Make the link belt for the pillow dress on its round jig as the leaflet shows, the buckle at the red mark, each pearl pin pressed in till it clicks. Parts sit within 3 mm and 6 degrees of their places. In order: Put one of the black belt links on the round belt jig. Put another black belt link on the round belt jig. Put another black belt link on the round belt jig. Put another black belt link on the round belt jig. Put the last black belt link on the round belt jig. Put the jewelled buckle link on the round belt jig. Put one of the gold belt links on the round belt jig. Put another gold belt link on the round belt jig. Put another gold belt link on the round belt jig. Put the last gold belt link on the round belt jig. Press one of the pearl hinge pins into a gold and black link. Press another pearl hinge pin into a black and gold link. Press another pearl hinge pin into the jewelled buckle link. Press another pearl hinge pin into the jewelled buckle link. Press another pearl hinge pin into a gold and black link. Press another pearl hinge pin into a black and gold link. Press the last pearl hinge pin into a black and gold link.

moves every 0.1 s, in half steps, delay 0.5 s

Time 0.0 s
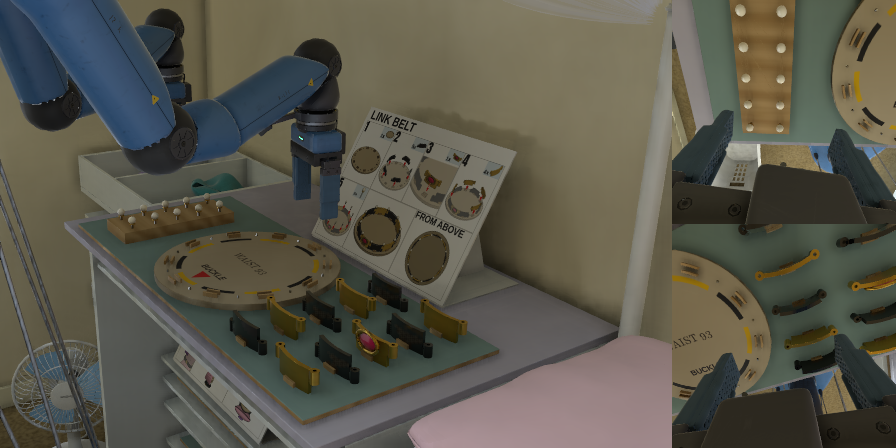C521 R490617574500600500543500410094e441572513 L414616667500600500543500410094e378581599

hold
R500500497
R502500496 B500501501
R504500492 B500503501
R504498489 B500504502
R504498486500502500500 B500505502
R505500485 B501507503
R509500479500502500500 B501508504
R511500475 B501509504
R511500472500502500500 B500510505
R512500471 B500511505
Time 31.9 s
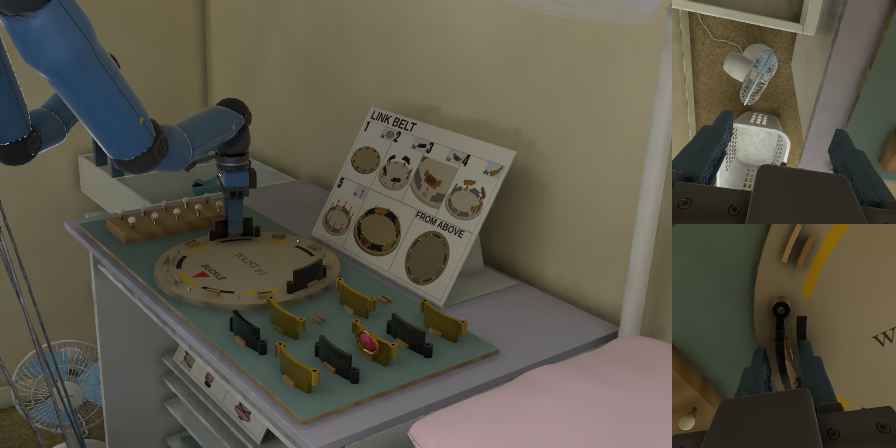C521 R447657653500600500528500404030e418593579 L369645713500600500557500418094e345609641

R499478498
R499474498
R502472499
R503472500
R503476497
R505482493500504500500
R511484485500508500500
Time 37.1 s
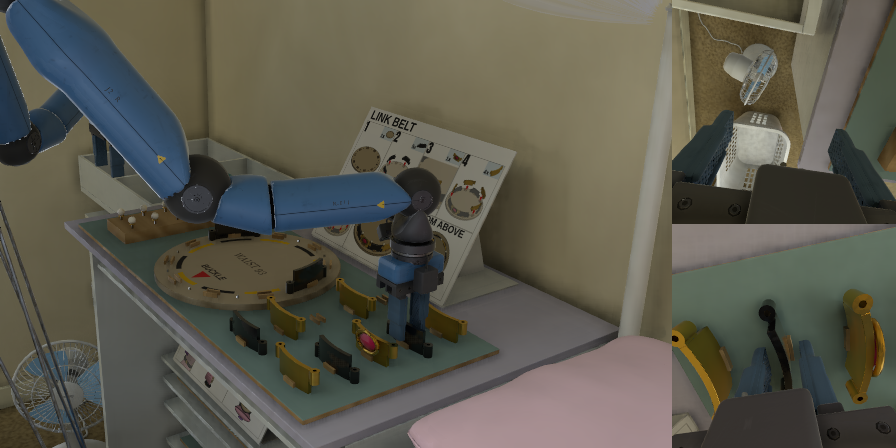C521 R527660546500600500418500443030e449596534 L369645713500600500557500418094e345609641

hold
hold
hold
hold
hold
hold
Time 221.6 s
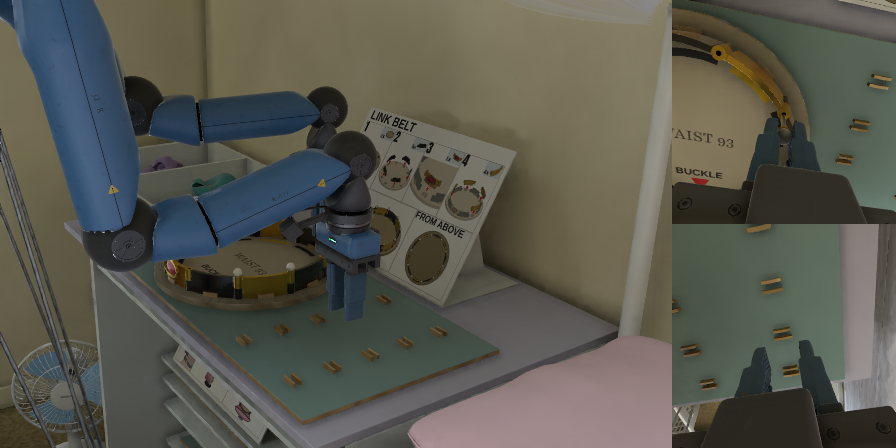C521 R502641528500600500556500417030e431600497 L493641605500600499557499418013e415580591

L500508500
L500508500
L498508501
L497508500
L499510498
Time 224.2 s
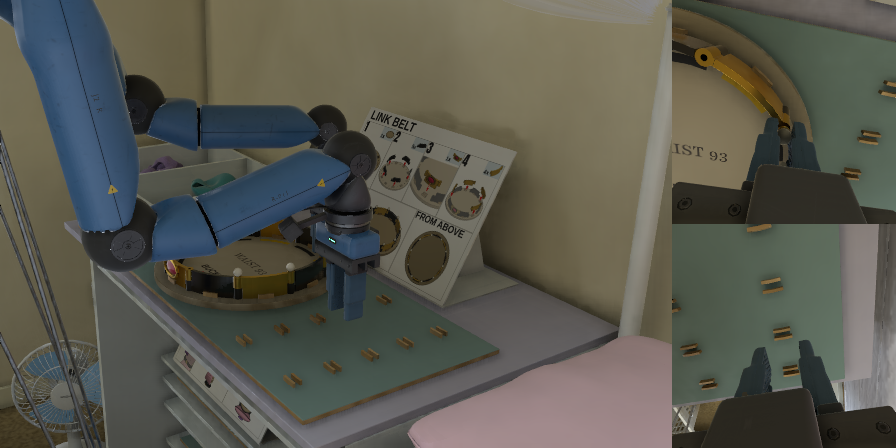C521 R502641528500600500556500417030e431600497 L493649605501600500557499418013e415579591

L497514500
L497516500
L497518500
hold
hold
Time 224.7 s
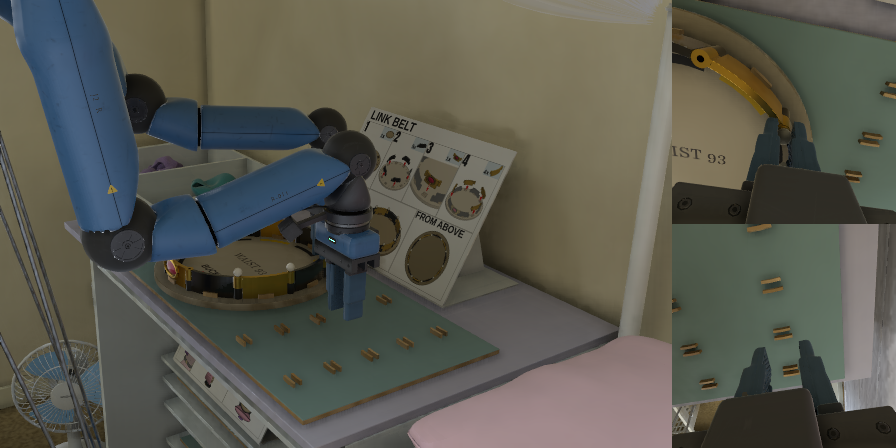C521 R502641527500600500556500417030e431599497 L493650605500600500557499418013e416579591

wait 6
L501502502500500500500
hold
hold
hold
L500500500
hold
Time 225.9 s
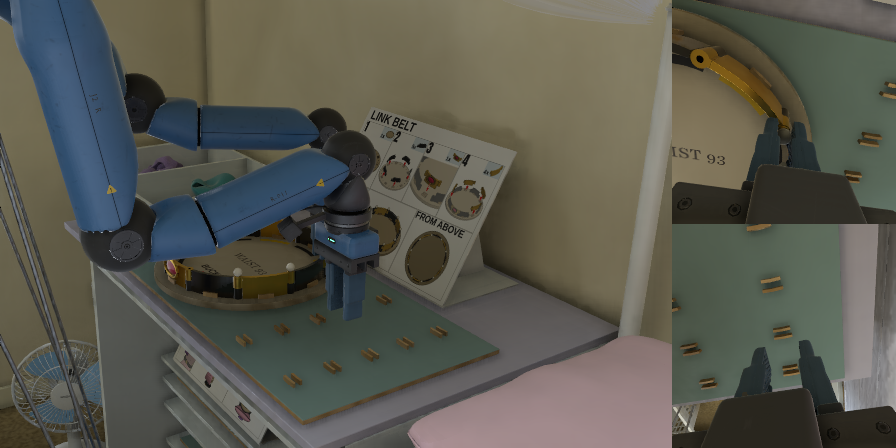C521 R502641527500600500556500417030e431600497 L493650605501600500557499418013e416579591

L500500500
hold
hold
L500500500500500500517
hold
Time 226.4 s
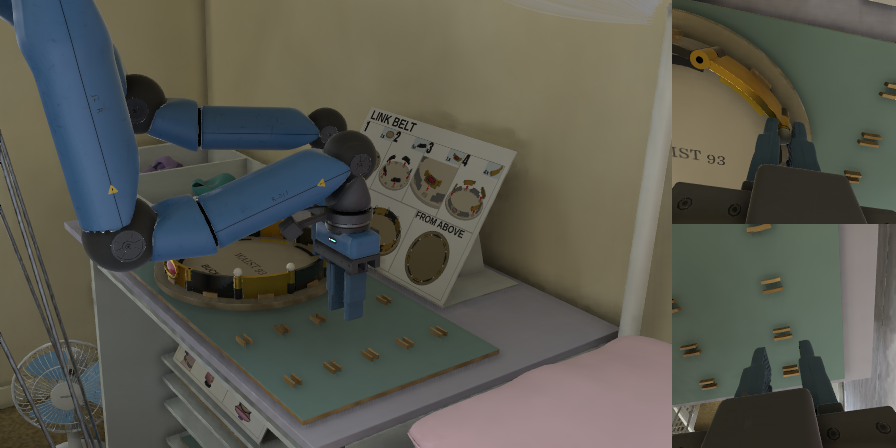C521 R502641528500600500556500417030e431600497 L494650605501600500557499418013e416579591

hold
hold
hold
hold
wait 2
L497496500
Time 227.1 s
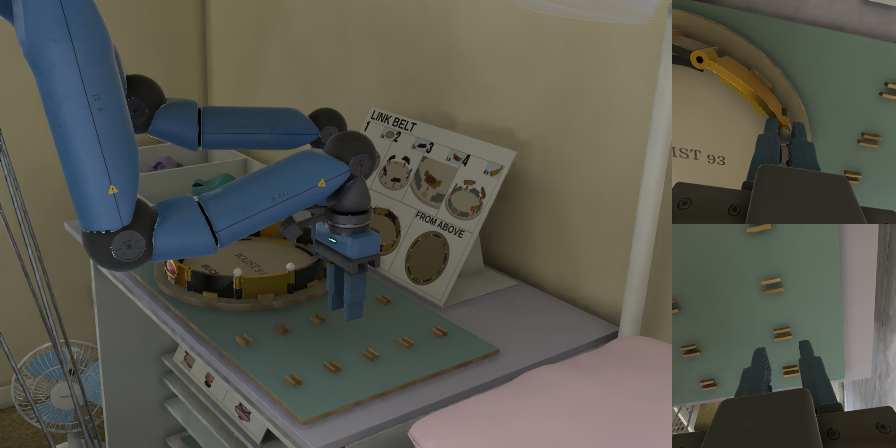C521 R502641528500600500556500417030e431600497 L494650605501600500557499418016e416579591

L496490498
L497480500
L498472501
L495474507
L490480513
L483490523
L473496536
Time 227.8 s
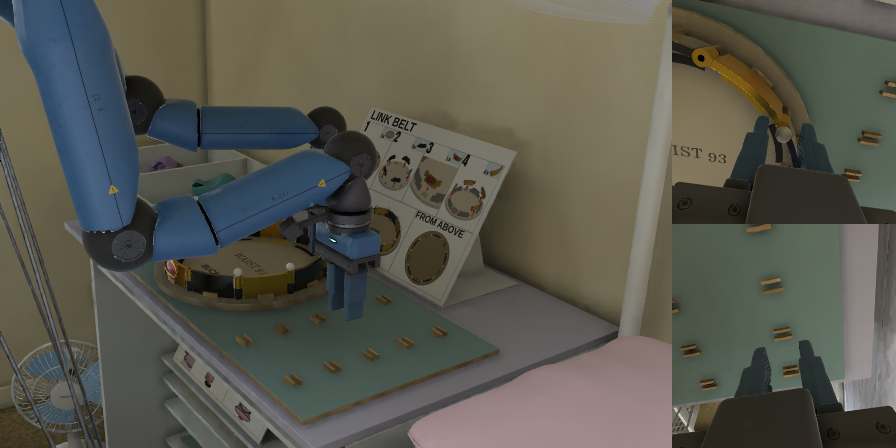C521 R502641528500600500556501417030e431600497 L493649605501600500557499418030e415580591

L465500551
L454500563
L447500574
L442500580
L442500583501500502500
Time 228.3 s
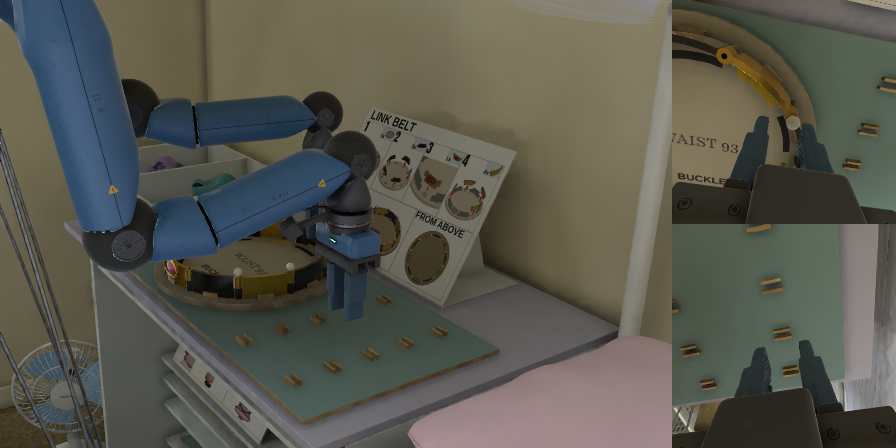C521 R502641528500600500556501417030e431600497 L491643608501600500557499418030e412582592

L439500583
L438500584
L438500584
L438500584
L438500584
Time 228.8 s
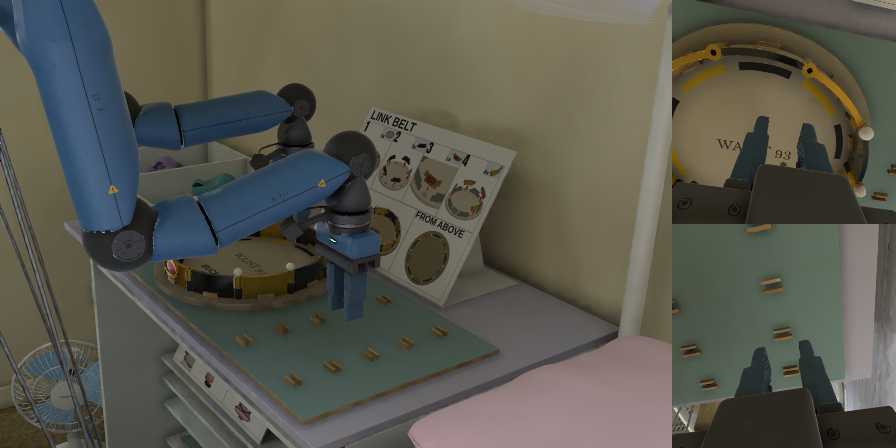C521 R502641528500600500556501417030e431600497 L478643626501600499557499418030e403587598

L439498586
L439498586
L439498586
L439500583
L439500583
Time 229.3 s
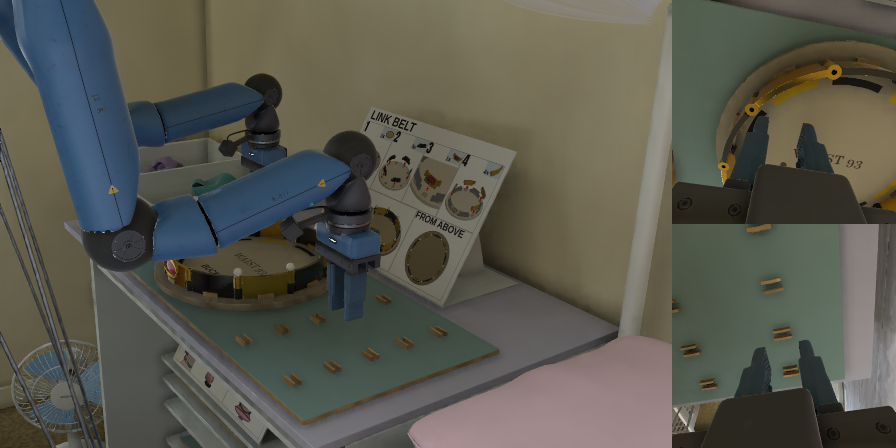C521 R502641528500600500556501417030e431600497 L461643649501600500557499418030e395589605

L441500582
L446500575
L452502567
L462508554
L470512542
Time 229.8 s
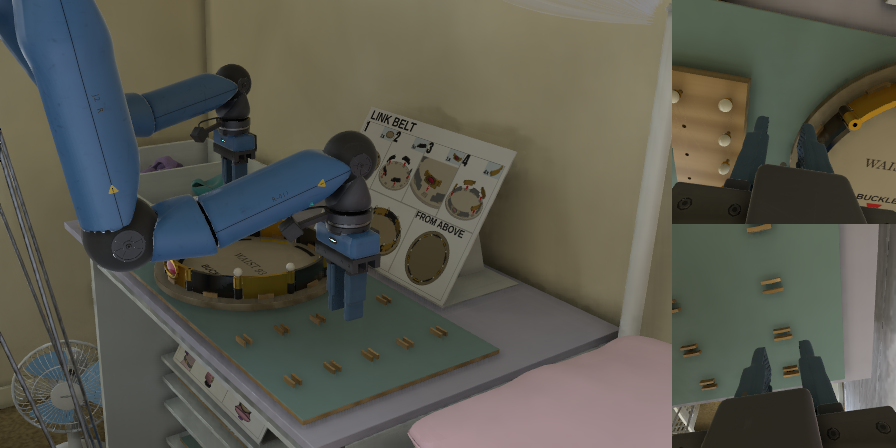C521 R502641528500600500556501417030e431600497 L444643673500600499557499418030e390588615

L481520527
L489526515
L495530507
L498530504
L500526500
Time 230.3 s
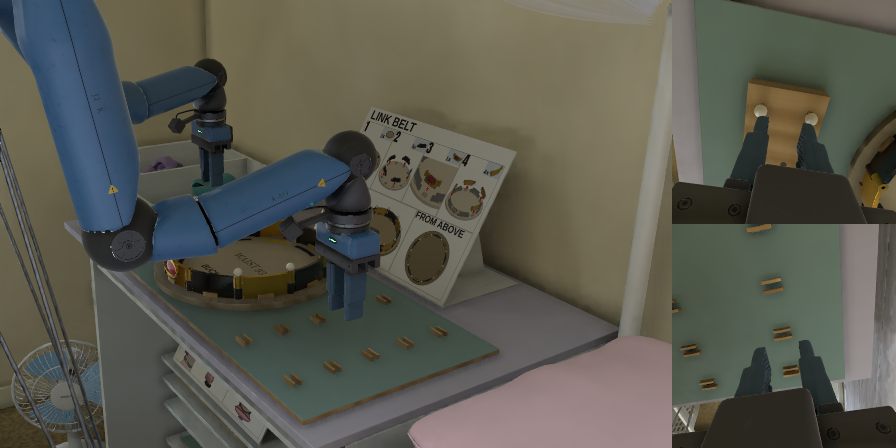C521 R502641528500600500556501417030e431600497 L430644692500600500557499418030e387584625

L500520500
L500514500
L500508500
L500504500
hold
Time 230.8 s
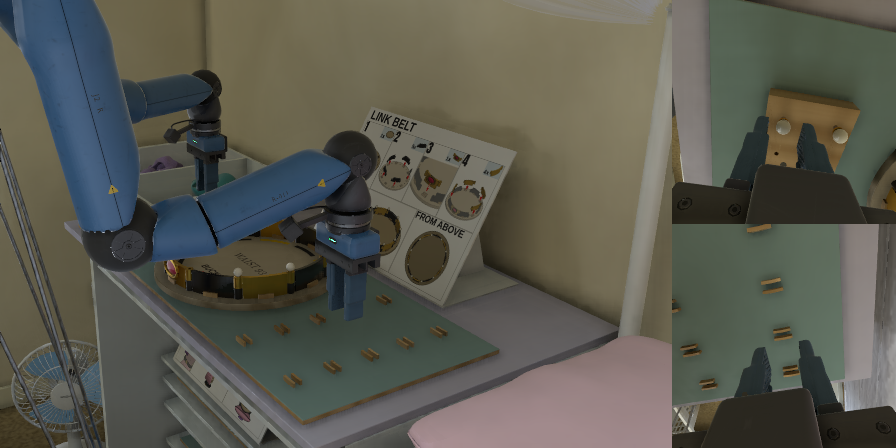C521 R502641528500600500556500417030e431600497 L427652697500600500557500418030e387581629

hold
hold
L499498498500500500494
L499498498500500500470
hold
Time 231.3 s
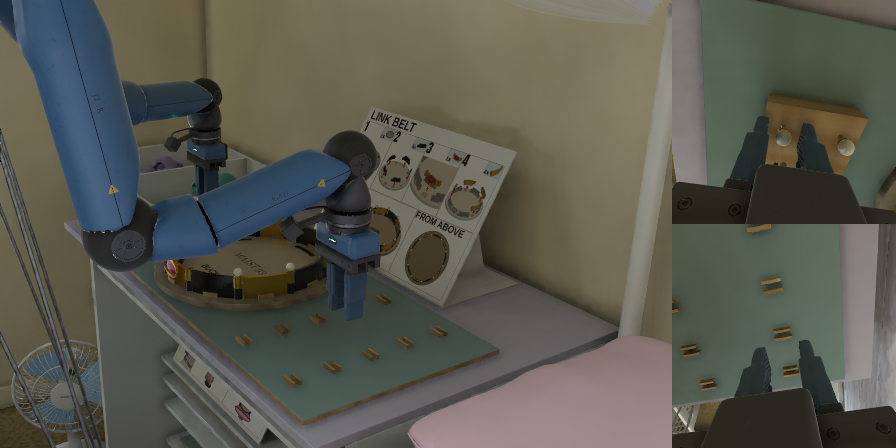C521 R502641528500600500556500417030e431600497 L428655697500600500557500418030e387581629

hold
hold
hold
hold
L500496500
L499490498
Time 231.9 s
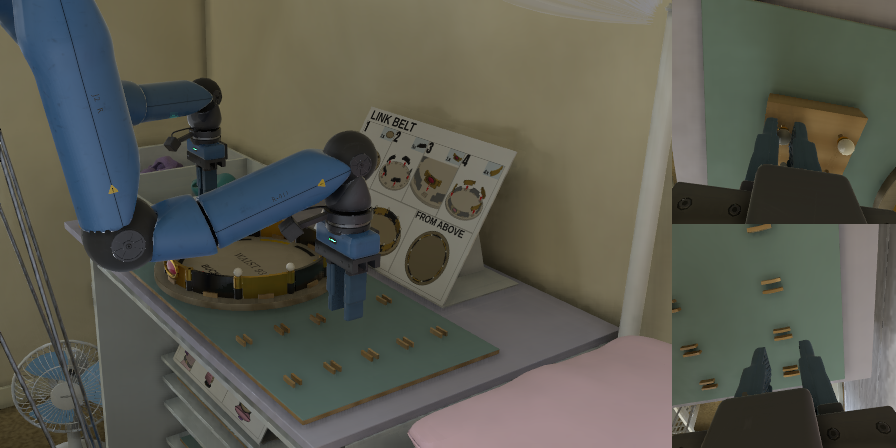C521 R502641528500600500556500417030e431600497 L427655697500600500557500418014e387581629

L499484498
L500480500
L500474500
L499470498
L499466498
L500462500
L505464496
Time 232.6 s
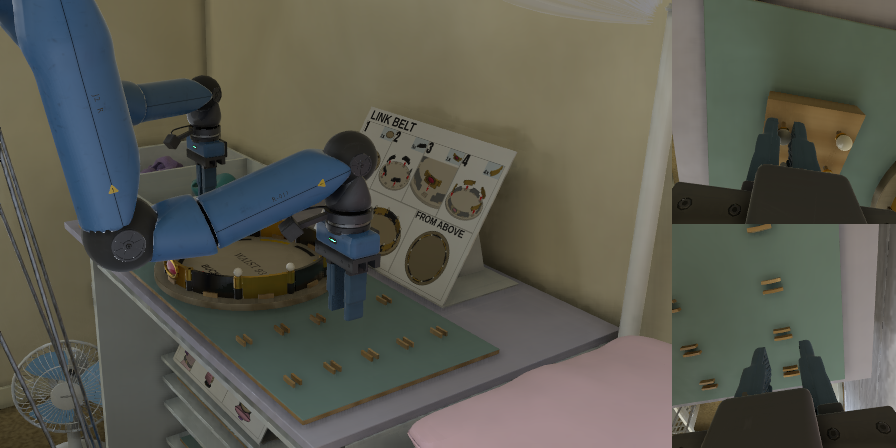C521 R502641528500600500556500417030e431600497 L427653696500600500557500418013e387581629

L511468488
L522474476
L532482467
L542492457
L551498446
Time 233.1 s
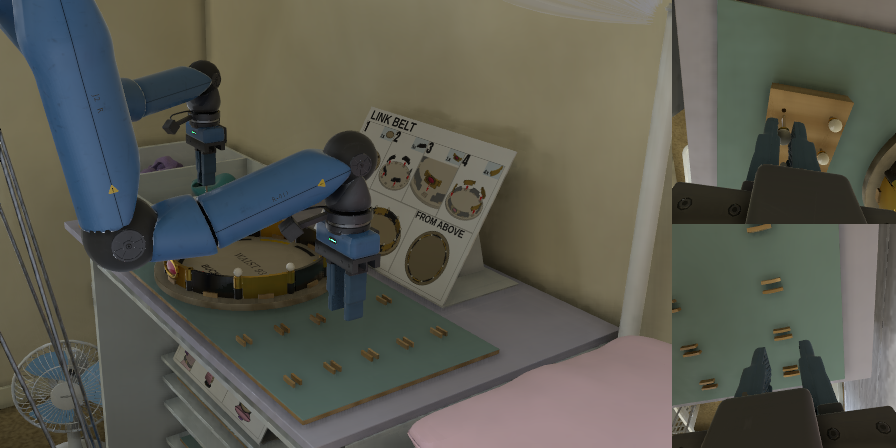C521 R502641528500600500556500417030e431600497 L427645696500600500557500418013e386582628

L560500438
L565500434
L566500433
L565500432
L565498432
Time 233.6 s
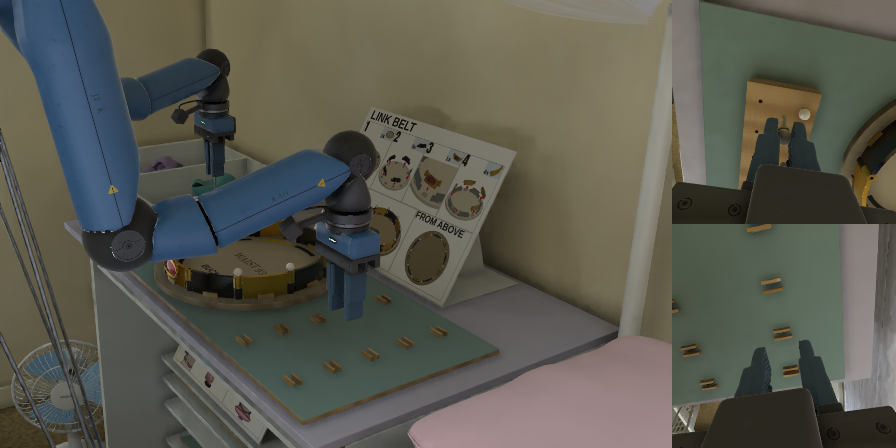C521 R502641528500600500556500417030e431600497 L434639689500600500557500418013e388584624

L565498432
L565500432
L565500432
L565498432
L567498430
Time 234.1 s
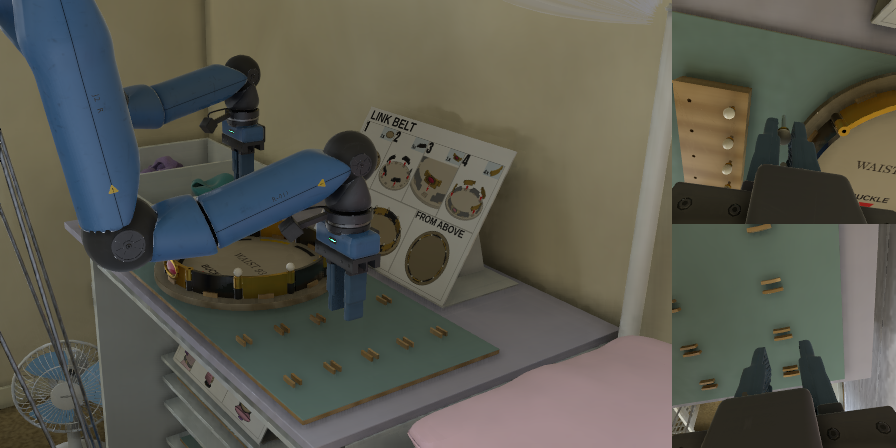C521 R502641528500600500556500417030e431600497 L452639671500600500557500418013e395585616

L567498430
L564498433
L559500437
L556500442
L546500453
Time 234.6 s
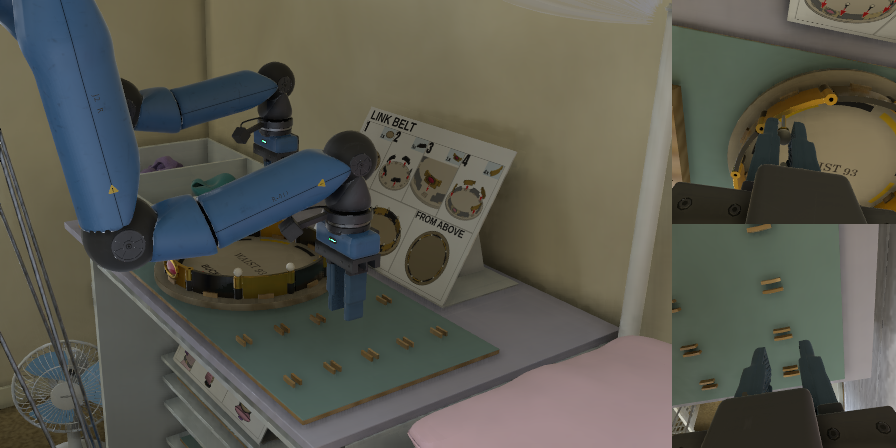C521 R502641528500600500556500417030e431600497 L470639652500600500557500418013e403583609

L536502465
L523504478
L514504486
L506504492
L503504497
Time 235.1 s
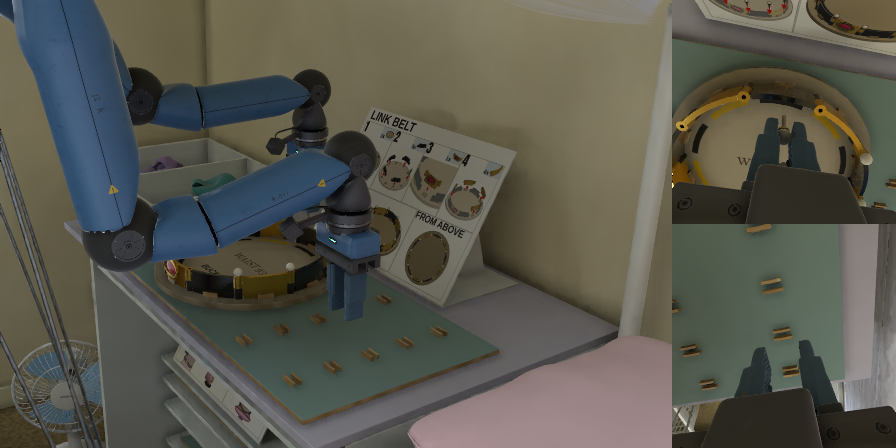C521 R502641528500600500556500417030e431600497 L487639634500600500557500418013e414578604

hold
L498500501
hold
hold
hold
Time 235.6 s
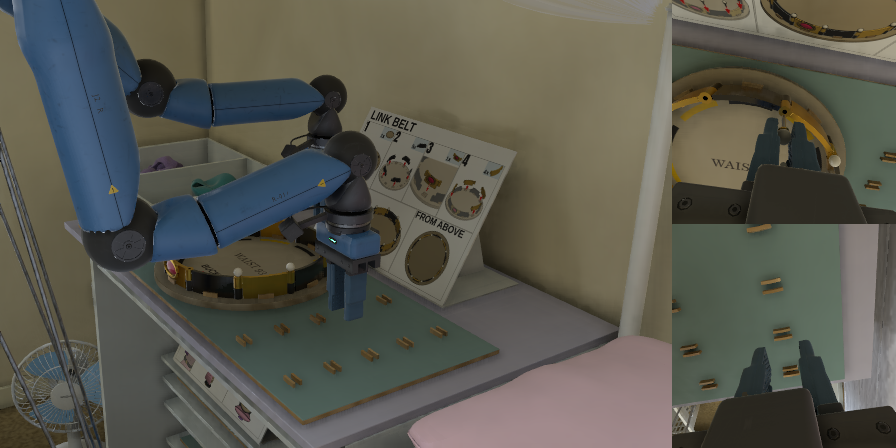C521 R502641528500600500556500417030e431600497 L493640628500600500557500418013e418574602

L500500500
hold
L500500500
L500502500
L500504500
hold
L500502500
L500504500
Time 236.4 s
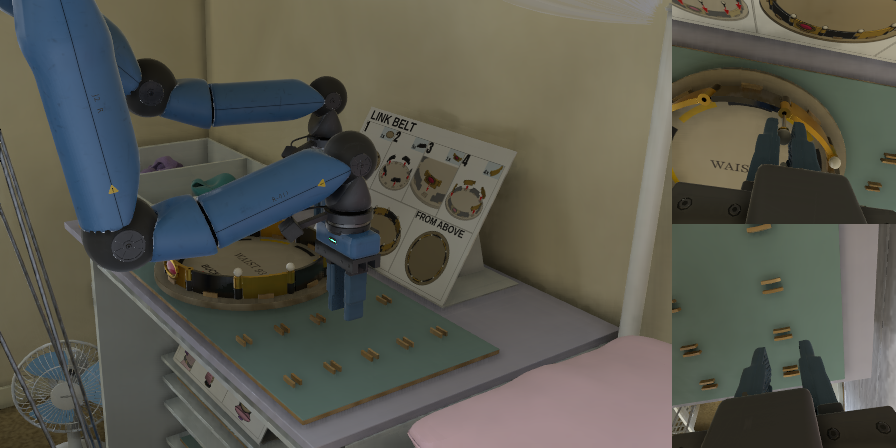C521 R502641528500600500556500417030e431600497 L493641628500600500557500418013e418574602

L500506500
L500506500
L500508500
L500508500
L500508500
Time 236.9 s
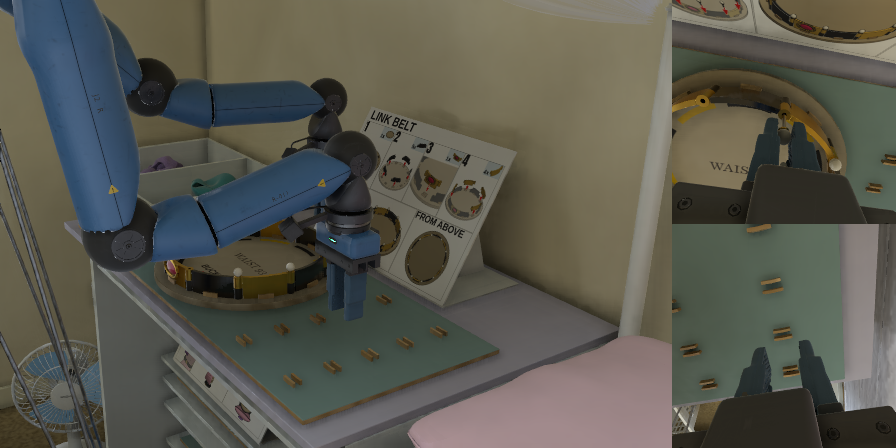C521 R502641528500600500556500417030e431600497 L493642628500600500557500418013e419574602

L500508500
L499508498
L499508498
L499510498
hold
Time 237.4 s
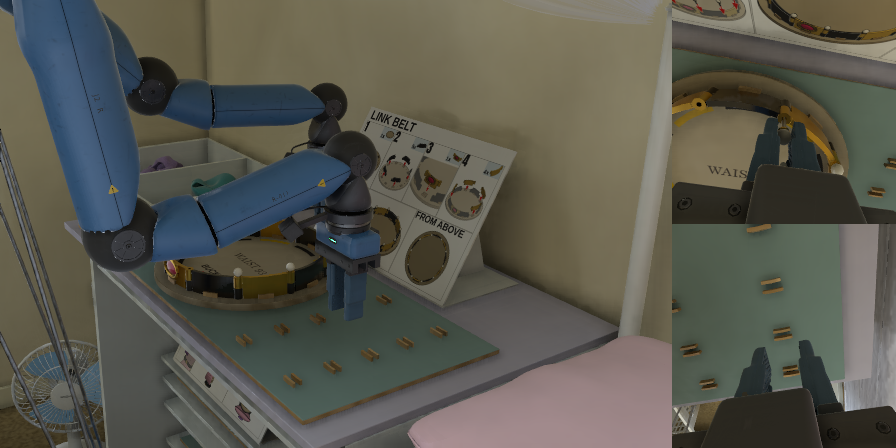C521 R502641528500600500556500417030e431600497 L494644628500600500557500418013e419574602

L500504500
hold
hold
hold
L500506500
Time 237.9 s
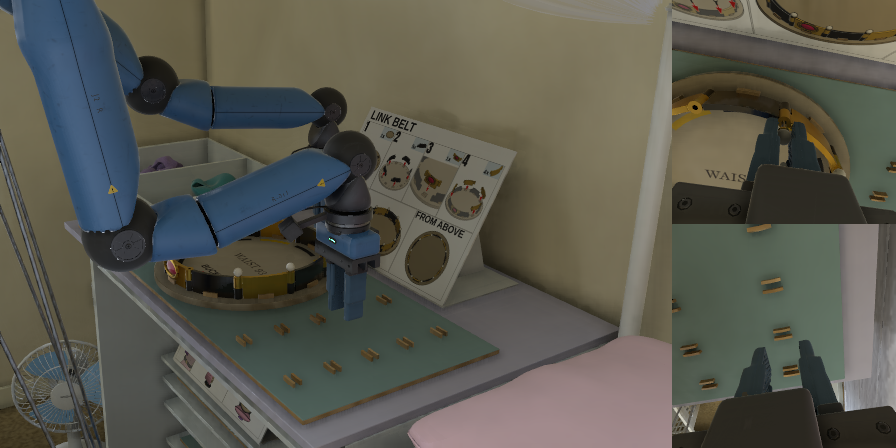C521 R502641528500600500556500417030e431599497 L494646628500600500557500418013e419573602

L500510500
L500512500
L500512500
L499512498
L499512498
L499512498
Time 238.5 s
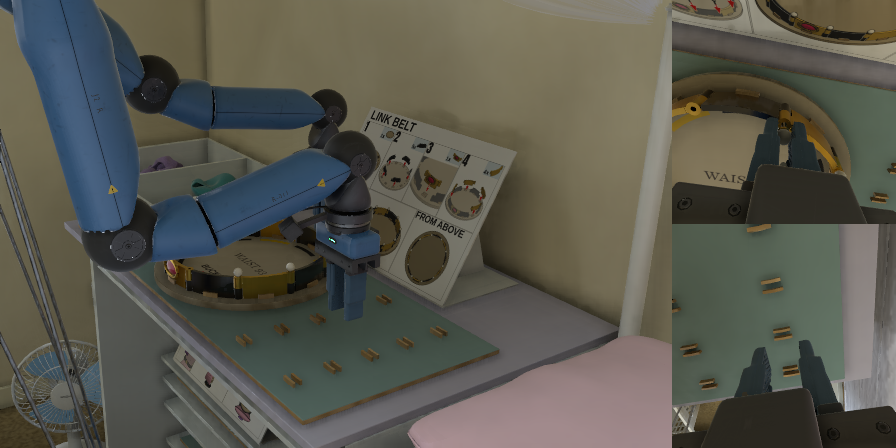C521 R502641528500600500556500417030e431600497 L494647628500600500557500418013e420573602

L499512498
L499510498
L500510500
L500512500
L499512498
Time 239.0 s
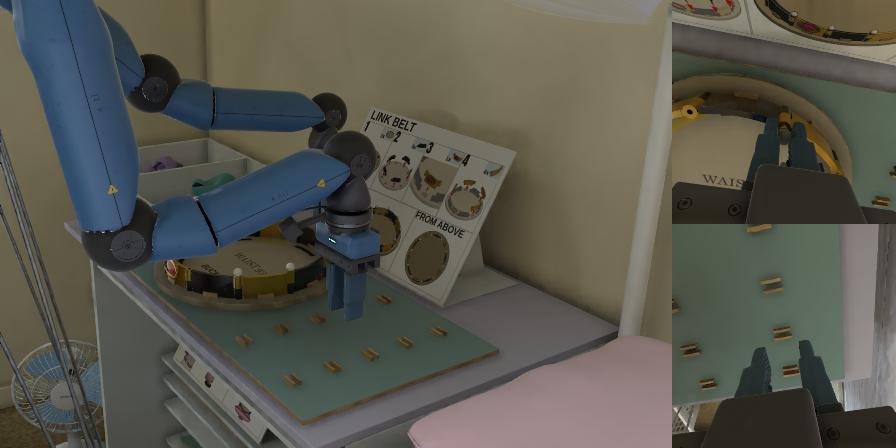C521 R502641528500600500556500417030e431600497 L494648628500600500557500418013e420573602

L499510498
L499512498
L497514500
L497516500
hold
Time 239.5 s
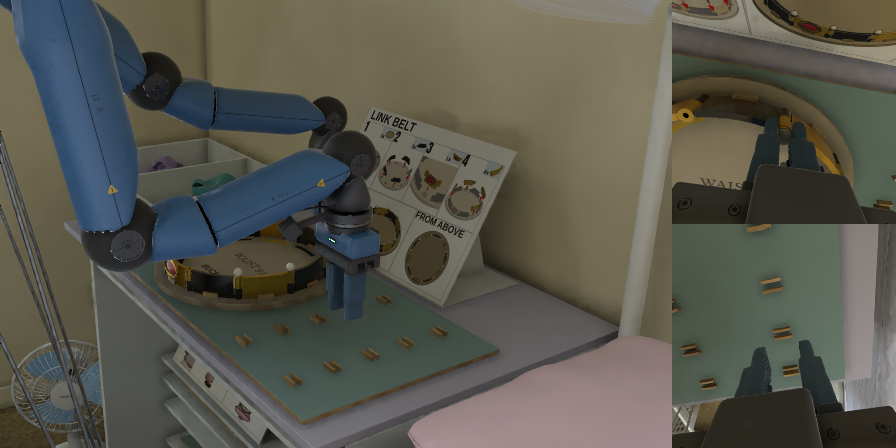C521 R502641527500600500556500417030e431600497 L494650628500600500557500418013e421572603

hold
L497518500
hold
hold
hold
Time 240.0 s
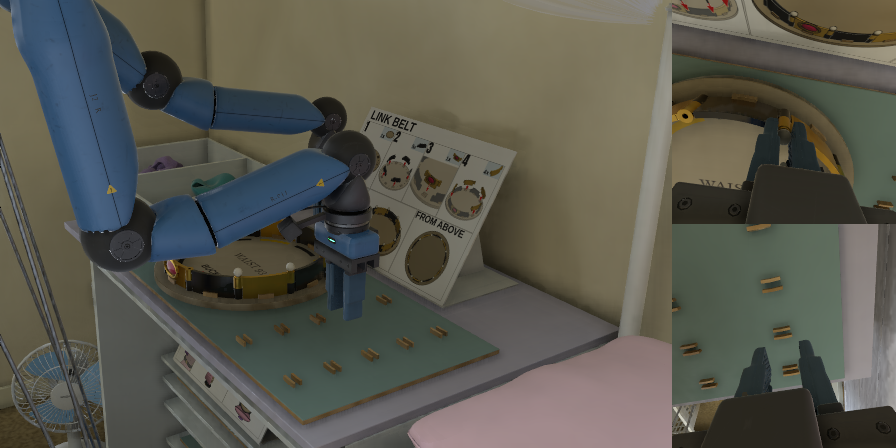C521 R502641527500600500556501417030e431599497 L494650628501600500557500418013e421571603

hold
hold
hold
L501502502500500500500
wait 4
L500500500
hold
hold
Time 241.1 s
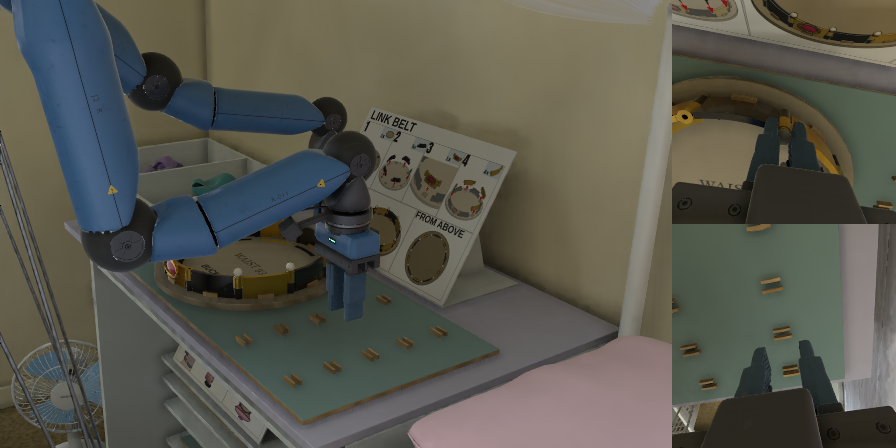C521 R502641528500600500556501417030e431600497 L494650628501600500557500418013e421572603

hold
hold
hold
hold
hold
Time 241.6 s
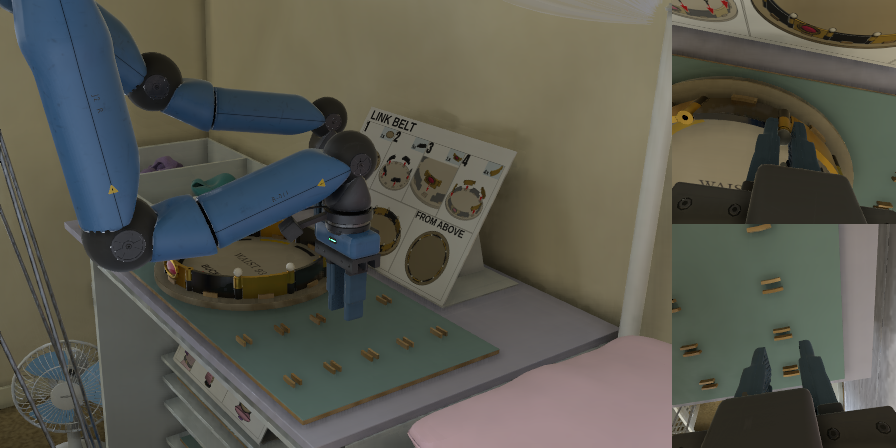C521 R502641528500600500556500417030e431600497 L494650628501600500557500418013e421572603

L500500500500500500517
hold
hold
hold
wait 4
L497494500498500501500
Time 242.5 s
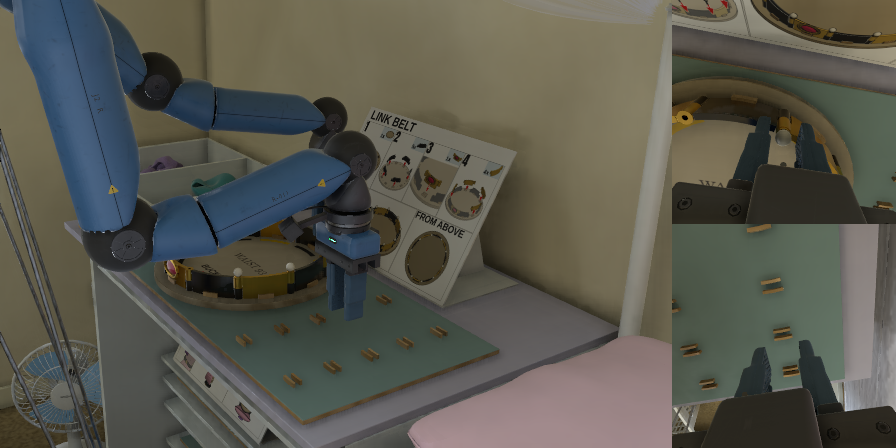C521 R502641528500600500556500417030e431600497 L494650628501600500557500418030e421572603

L496488498
L497480500
L497474500
L494474502
L487480503
L475488508
L462496514
L449502520
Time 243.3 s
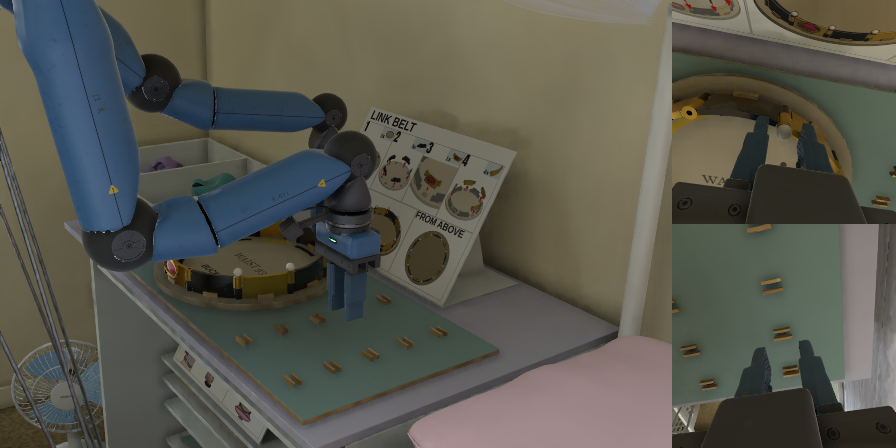C521 R502641528500600500556501417030e431600497 L494648628500600500557500418030e420573603

L437502525
L424500528
L414500531
L408502534
L407502532
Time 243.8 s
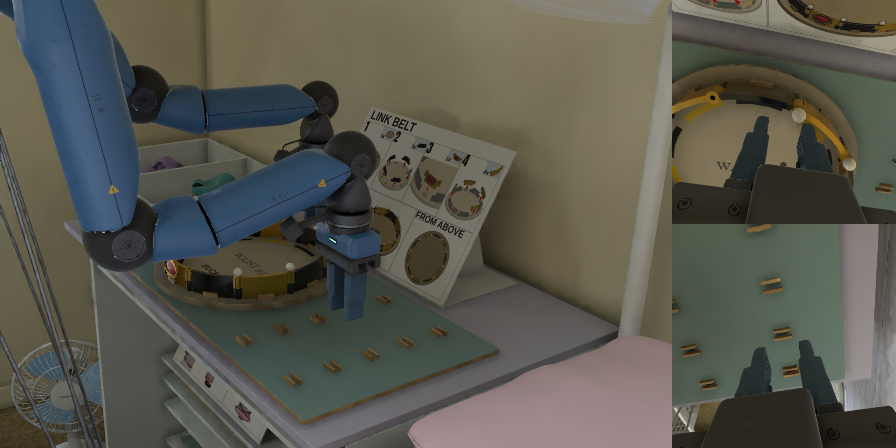C521 R502641528500600500556501417030e431600497 L488643630500600500557500418030e414578602

L407502532
L406500535
L408500534
L408500534
L408500534
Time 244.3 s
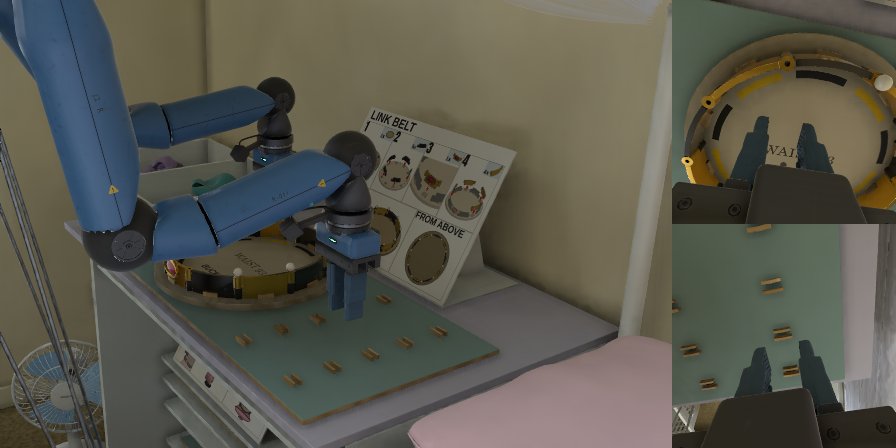C521 R502641528500600500556501417030e431600497 L467643638501600500557499418030e396589601

L408500534
L408500534
L409500535
L409500535
L409502535
